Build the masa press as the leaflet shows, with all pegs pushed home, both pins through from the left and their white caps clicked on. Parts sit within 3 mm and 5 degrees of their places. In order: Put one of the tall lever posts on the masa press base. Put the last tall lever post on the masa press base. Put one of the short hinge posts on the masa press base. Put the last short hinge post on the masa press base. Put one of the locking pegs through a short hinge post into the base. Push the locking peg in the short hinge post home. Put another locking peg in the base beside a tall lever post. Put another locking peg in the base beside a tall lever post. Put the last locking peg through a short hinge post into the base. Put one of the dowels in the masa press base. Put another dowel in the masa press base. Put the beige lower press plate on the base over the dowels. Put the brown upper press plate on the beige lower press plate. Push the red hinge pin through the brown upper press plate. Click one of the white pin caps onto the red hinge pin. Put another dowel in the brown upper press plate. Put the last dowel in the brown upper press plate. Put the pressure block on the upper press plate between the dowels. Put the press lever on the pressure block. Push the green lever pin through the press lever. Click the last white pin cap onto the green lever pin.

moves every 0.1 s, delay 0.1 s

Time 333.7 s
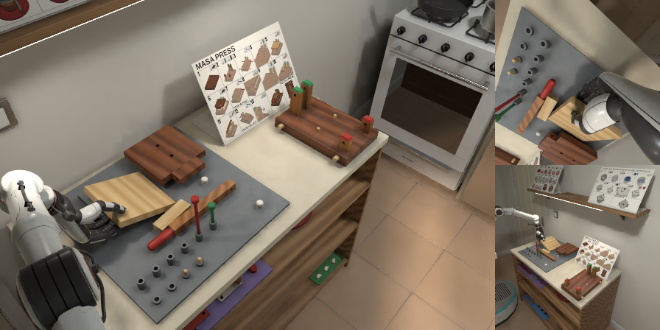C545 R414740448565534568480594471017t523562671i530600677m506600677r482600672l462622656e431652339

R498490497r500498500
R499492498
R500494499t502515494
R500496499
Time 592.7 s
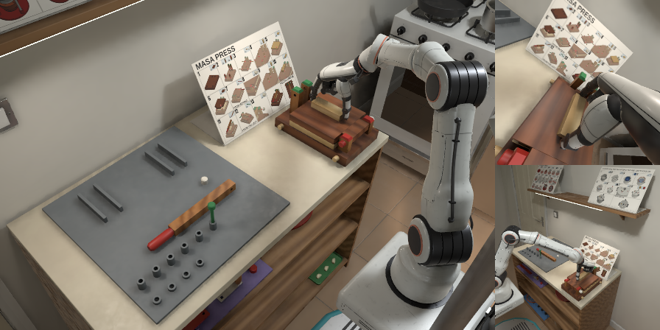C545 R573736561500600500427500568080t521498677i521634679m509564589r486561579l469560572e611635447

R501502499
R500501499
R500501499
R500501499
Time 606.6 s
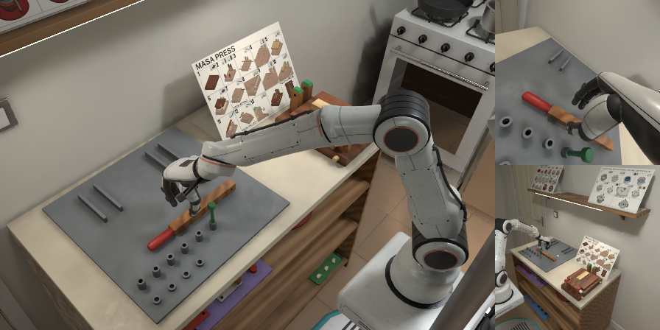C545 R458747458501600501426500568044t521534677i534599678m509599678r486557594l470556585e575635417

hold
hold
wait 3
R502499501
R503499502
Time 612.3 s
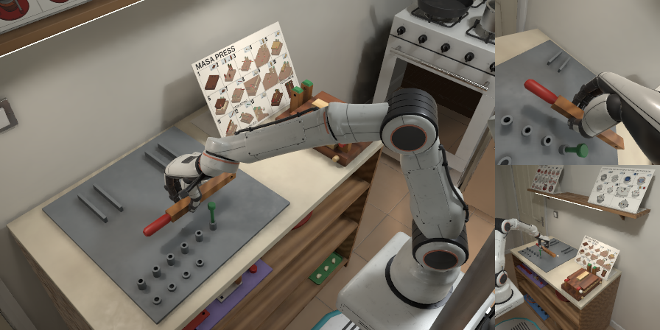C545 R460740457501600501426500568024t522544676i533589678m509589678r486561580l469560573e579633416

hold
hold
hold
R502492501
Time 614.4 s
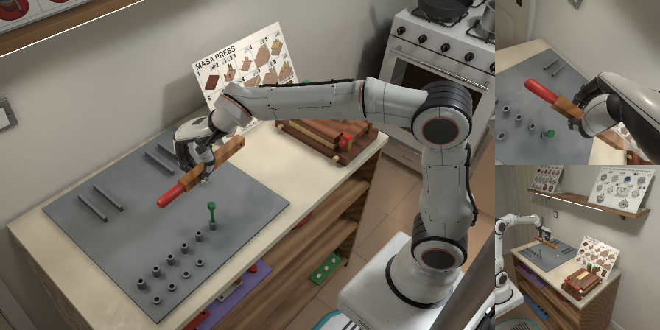C545 R471715463505600498420505560024t522544676i533589678m508589678r486561580l469560573e594628418

B507453499
B508445499
B508441500
B508441500
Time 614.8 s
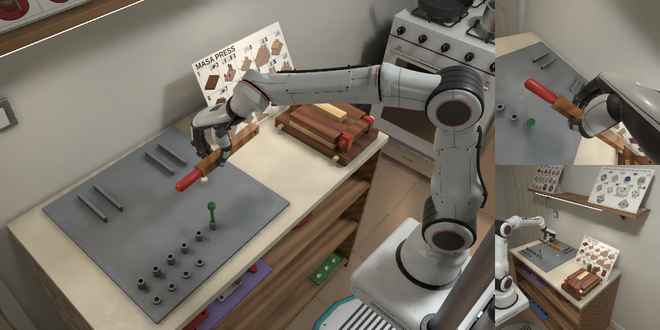C545 R484714481505600498420505560024t522544676i533589678m508589678r486561580l469560573e608628436

B508445499
B507454499
B505464500
B503477500
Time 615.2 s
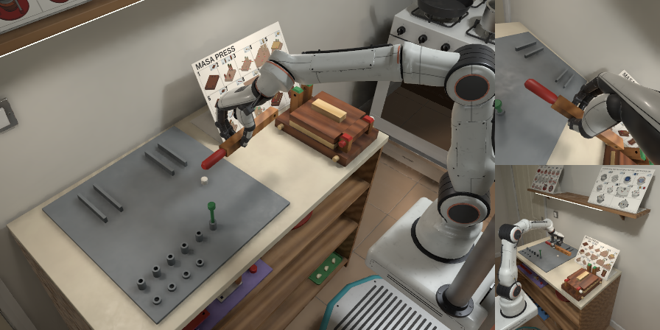C545 R498714499505600497420505560024t522544676i533589678m508589678r486561580l469560573e621628453

hold
hold
hold
hold
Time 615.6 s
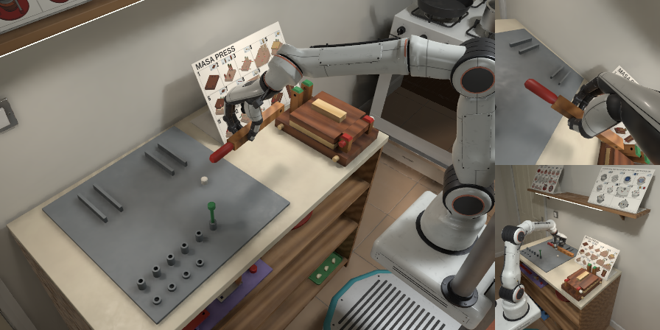C545 R500715501505600498420505560024t522544676i533589678m508589678r486561580l469560573e622628454

hold
R506497502500498500500
R511496504500496500500
R518496507500493501500
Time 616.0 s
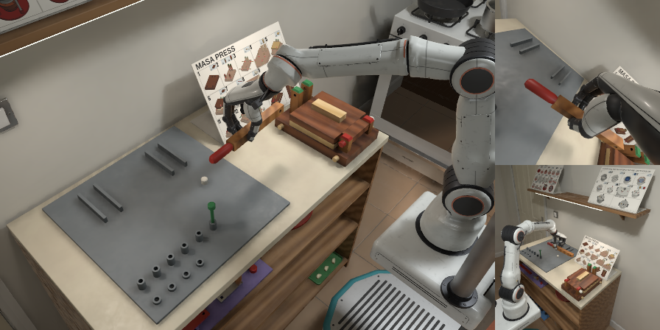C545 R501714502505600498419505559024t522544676i533589678m508589678r486561580l469560573e624628454

R522495510500490501500
R526495511500489500500
R527495512500488500500
R527495512500488500500
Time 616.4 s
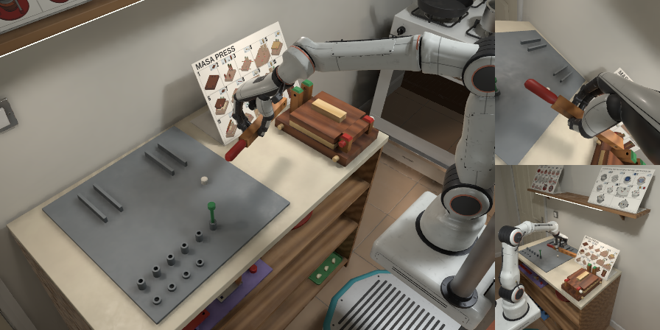C545 R510713506504600499411505546024t522544676i533589678m508589678r486561580l469560573e632626453

R527495513500488500500
R526495512500489500500
R527495512500488500500
R527495512500488500500
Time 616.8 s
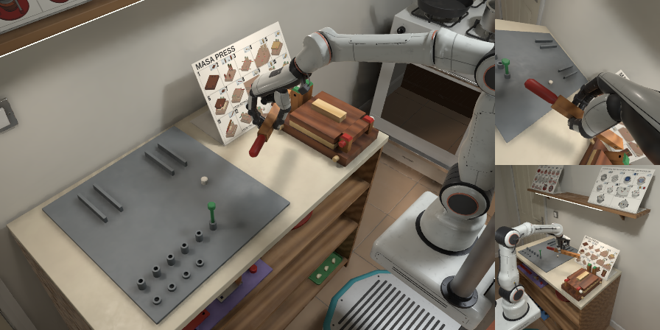C545 R521711512504600500404504529024t522544676i533589678m508589678r486561580l469560573e637626452

R527495512500488500500
R527495512500488499500
R529496513500488499500
R529496513500488499500t501525492
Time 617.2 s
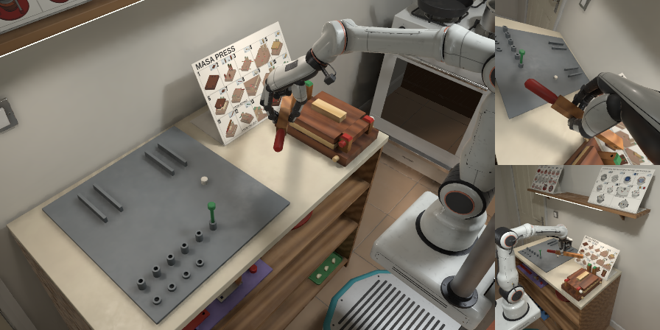C545 R533710517503600501401503511024t522544676i533589678m508589678r486561580l469560573e640625451

R528496512499488499500
R526496512499488499500
R525498514500488499500
R524499515500488500500
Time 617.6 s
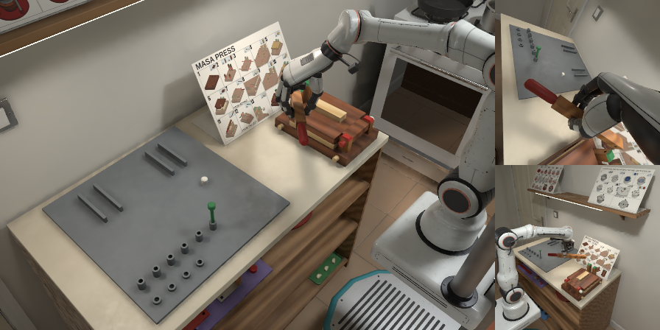C545 R544708523502600502400502493024t521544676i533589678m508589678r486561580l469560573e640625453

R524501515500488500500
R524503515500488499500
R523503516500488499500
R523501517500488499500
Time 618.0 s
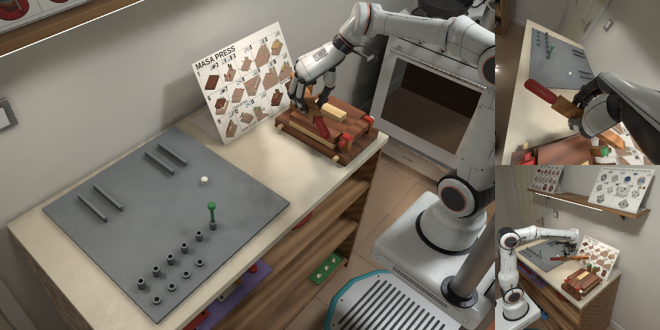C545 R554709530500600503403501475024t521544676i533589678m508589678r486561580l469560573e638626457

R524501517500488499500
R524501516500488499500
R524502515500488500500
R524502516500488500500
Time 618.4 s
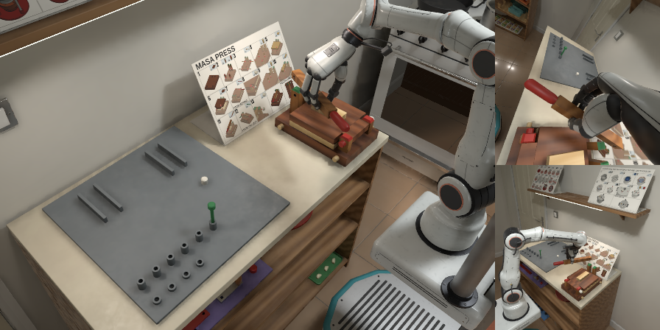C545 R564710537498600504410500457024t521544676i533589678m508589678r486561580l469560573e637627464

R524501517500488499500
R524501518500488499500
R524502517500488499500
R523504516500488499500
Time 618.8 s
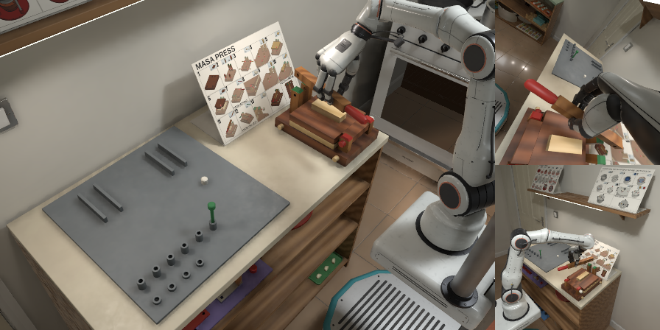C545 R573710545496600504419499441024t521544676i533589678m508589678r486561580l469560573e636629472

R521506515500489499500
R516510514500490499500
R511514513500492498500
R507516511500494498500
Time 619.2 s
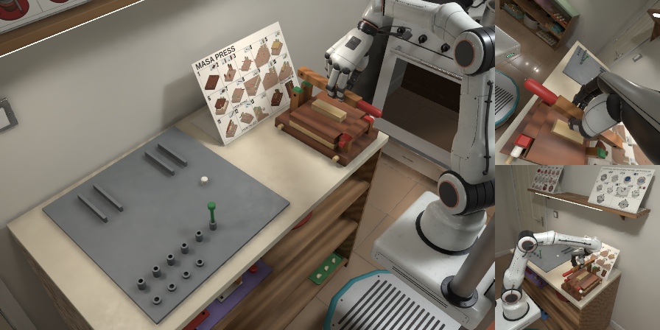C545 R581714551494600504429499429024t521544676i533589678m508589678r486561580l469560573e634633481

R503513507500496499500
R501507503m500485493
hold
hold
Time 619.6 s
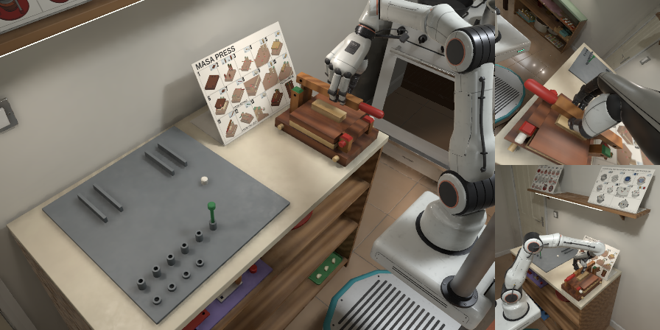C545 R582719554496600503433499426024t521543676i533589678m509589678r486561580l469560573e633634484

hold
hold
R501498498
R500498497
hold
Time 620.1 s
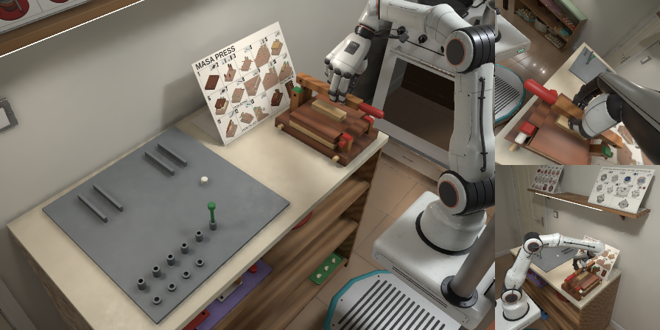C545 R582719554496600503433500426024t521543676i533589678m509589678r486561580l469560573e633634484

hold
hold
R501501499500501501500
R500503499
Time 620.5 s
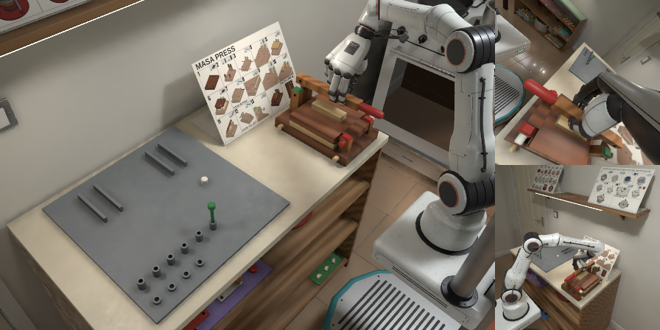C545 R582719554496600503432499426024t521543676i533589678m509589678r486561580l469560573e633634484

R500505499501501501500
R500506498501501501500
R501506498501501501500
R501506499
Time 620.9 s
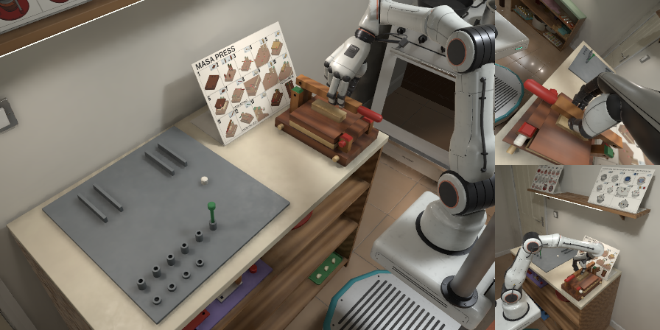C545 R581722553495600504431499427024t521543676i533589678m509589678r486561580l469560573e633634483

R501504499
R501503499
hold
hold
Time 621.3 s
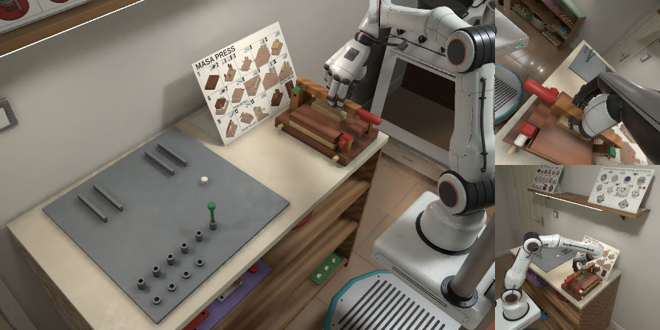C545 R581724554494600504431499427024t521543676i533589678m509589678r486561580l469560573e633634483

hold
R501500499
R501501499t503526492i499488497
R501503499
R501504499
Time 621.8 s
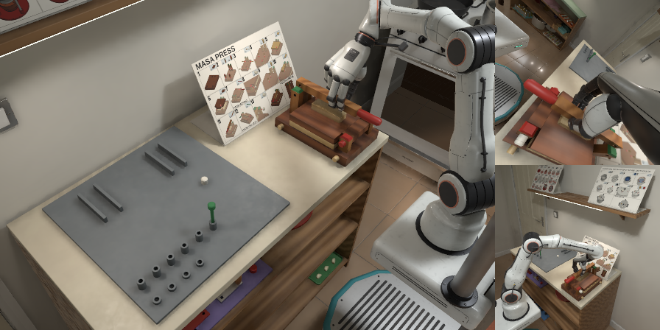C545 R582725554494600504431499427024t522543676i534589678m509589678r486561580l469560573e633634484

R501505499
R500505500
R500506500
R500506499
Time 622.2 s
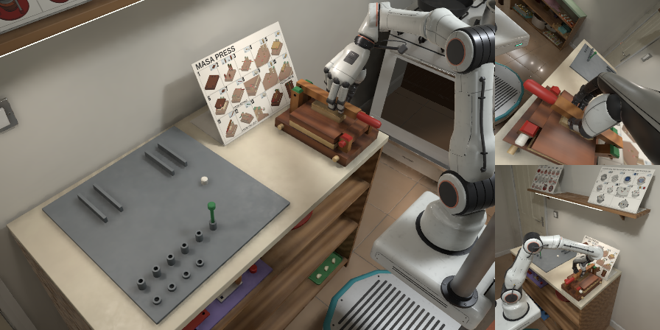C545 R581727554494600504431499427024t522543676i534588678m509589678r486561580l469560573e633635485

R501504499
R501503499
R501502499
R501501499
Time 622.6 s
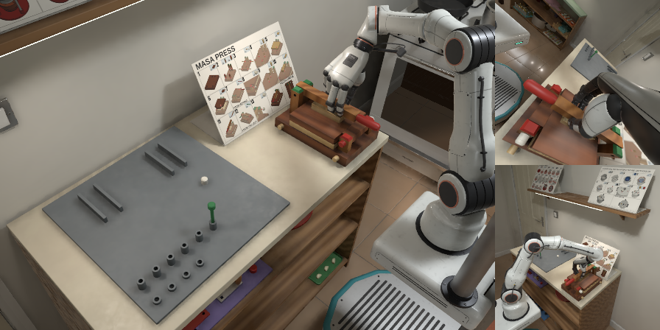C545 R582730554494600504431499427024t522543676i534588678m509589678r486561580l469560573e633635485

hold
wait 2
R500499499
R499500499
R500501499
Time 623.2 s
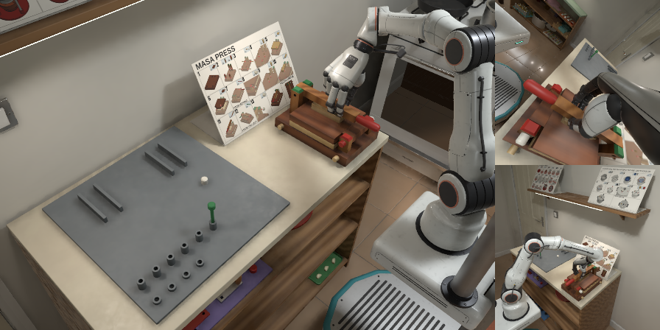C545 R581730554494600504431499427024t522543676i534588678m509589678r486561580l469560573e633635485

R501501499
R501500499
R500500499
R500500500
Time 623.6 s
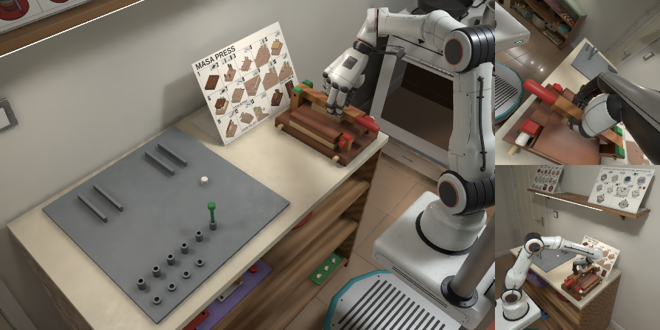C545 R581731554494600504431499427024t522543676i534588678m509589678r486561580l469560573e633635485

hold
R501500499
hold
hold
Rt503520495i498491498m499489495
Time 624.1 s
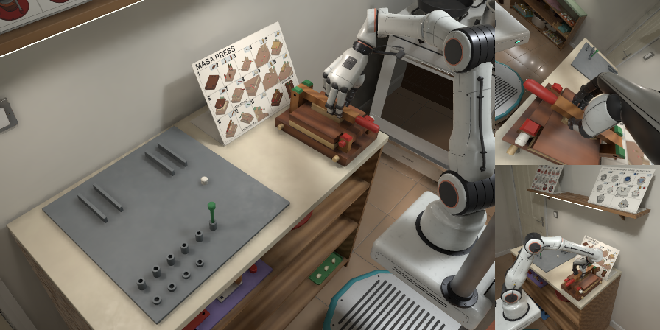C545 R581732554494600504431499427024t522543676i534588678m509589678r486561580l469560573e633635486

Rt501507498i499497499m500496498
Rt500499500i500501500m500501500
Rt500499500i500501500m500501500
Rt500499500i500502500m500502500
Rt500498500i500502500m500502500
Rt500495500i500506500m500506500r500499502l500499502
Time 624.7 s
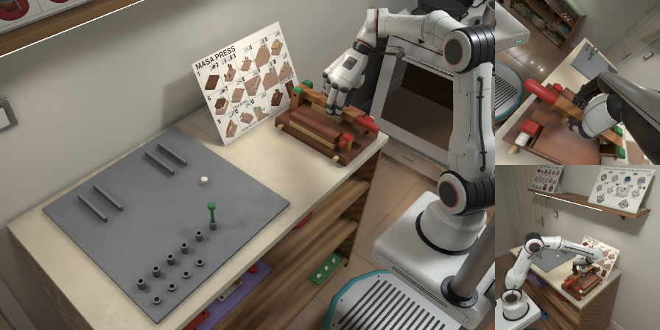C545 R581732554494600504431499427030t522540677i534591678m509591678r486561580l469560573e633635485

Rt500491500i500509500m500509500r500500505l500500504
Rt500494500r500498505l500498505
Rr500497509l501497508
hold
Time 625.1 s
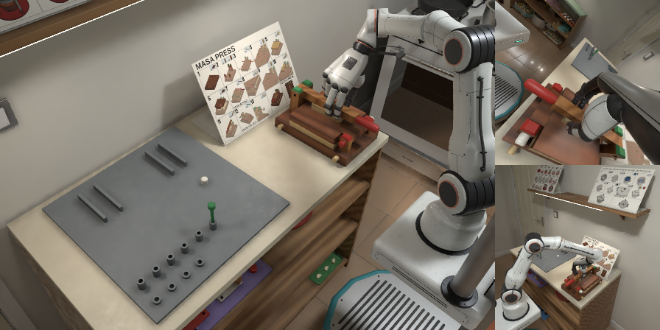C545 R581732554494600504431499427046t521533677i534600678m509600678r486558586l469557579e633635485

Rr500499507l501498504
Rr500500503l501500502
Rr500500502l501500502
Rr500500501
hold
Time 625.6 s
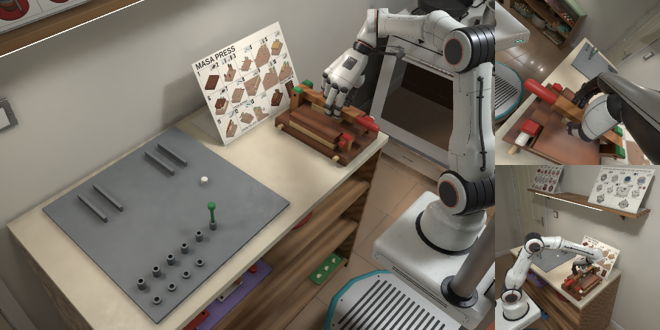C545 R581732554494600504431499427046t521533677i534600678m510600678r486557594l470556584e633635485

hold
R501495499
R501490499
R501484499
R500481498500501500500
R499479495500502499500
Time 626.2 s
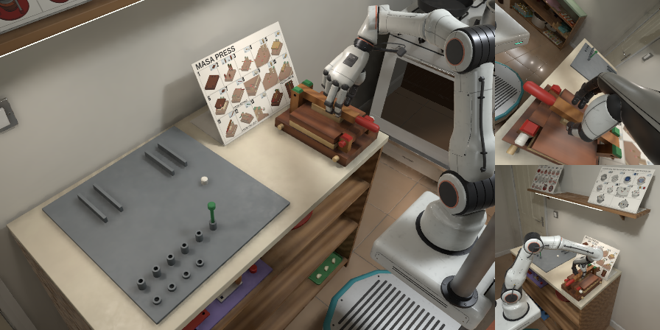C545 R581727554494600505431499427046t521533677i534600678m509600678r486557594l470556584e633634484

R498477493499504498500
R496477491499507498500
R495479491499508497500
R494481489499509497500
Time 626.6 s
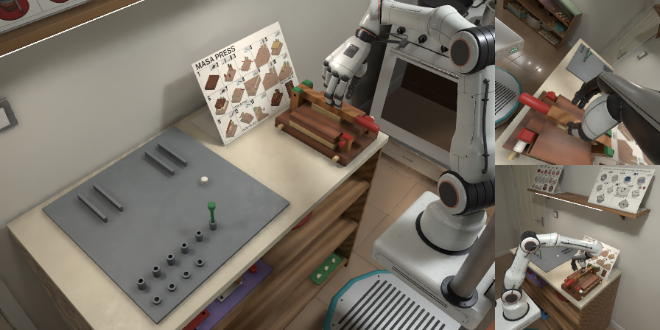C545 R580718551497600504426501433046t521533677i534600678m509600678r486557594l470556584e634632478

R494483489499508497500
R495487491499507498500
R497491494500505499500
hold
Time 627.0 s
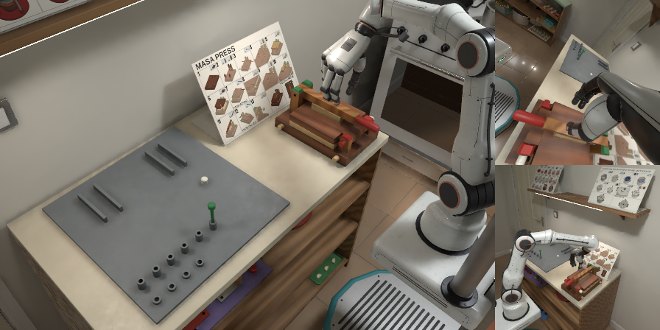C545 R578711547502600503419503442046t521533677i534600678m509600678r486557594l470556584e635630473

R500498498500500500500
hold
hold
R501499499
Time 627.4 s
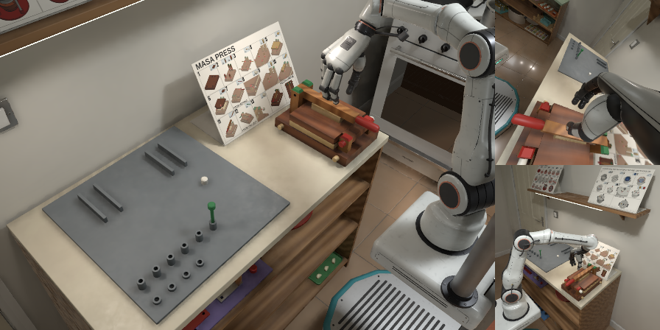C545 R578711546502600503418503443046t521533677i534600678m509600678r486557594l470556584e635630473

Rt500495501i499507502m499494497
Rt500481503i496522503m498476481
Rt500469502i495537501m498463454
Rt500460497i491533497m500473446
Rt500471496i492524495m501489458
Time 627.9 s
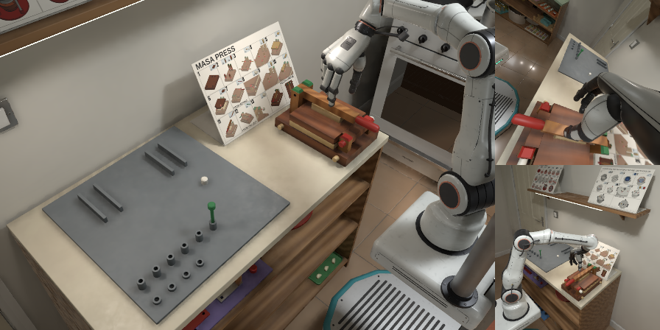C545 R578711546502600503418503443070t521508680i530632681m507567642r486557594l470556584e635630473

Rt500483496i494510496m501498475
Ri497509497m501499488
Rm500500494
Rm500500498
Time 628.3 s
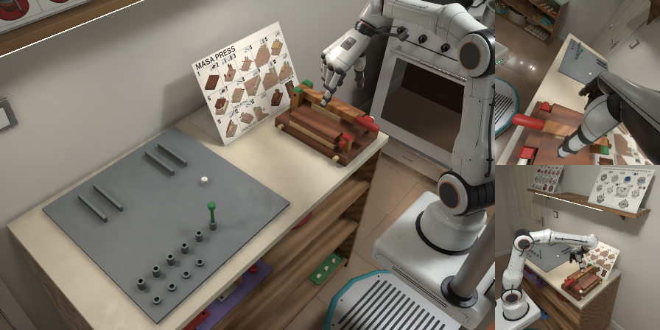C545 R578711546502600503418503443098t521484675i522645677m509562607r486557594l470556584e635630473

Rm500500499
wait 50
R500499499t500503501i500499500
R495499493499502499500t500513502i500494502
R487498486498503499500t500518502i500489502
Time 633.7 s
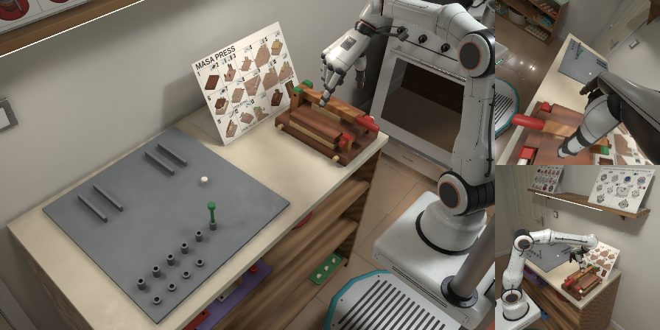C545 R577711545503600502417503444094t521489676i521646677m509562606r486557594l470556584e635629472

R478496477497504499500i500485501
R472495470496506498500t500510500i500488500
R468495465495508497500t500510499i500491499
R466495463495508498500t500512500i500489500
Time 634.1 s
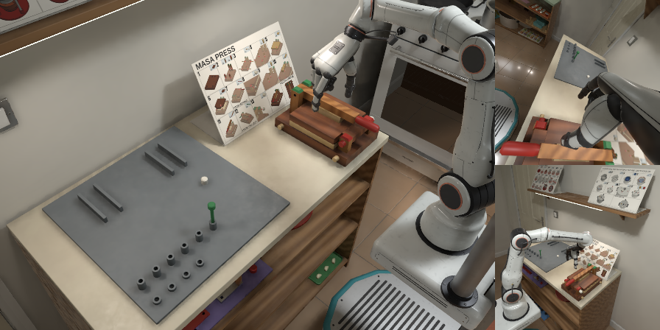C545 R565709533507600496413504451068t521507677i522629678m509562606r486557594l470556584e634628467

R464495462495508498500t500512500i500488500
R464494462495508498500t500511500i500487500
R464495462494508499500t500509500i500488500
R463495460494509499500t500509500i500488500
